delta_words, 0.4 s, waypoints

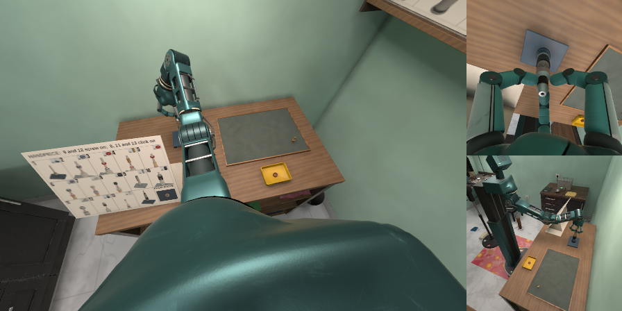R -251 512 516, 1 100 0, 100 0 7, 23, tips 0 -20 137, 17 10 136, -17 10 136. Base. Camera 1493, 0 86 52, 100 0 0

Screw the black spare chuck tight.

R left 1 near 1 ccw 15 close 10t500505500i495497500m504498500 B500500500
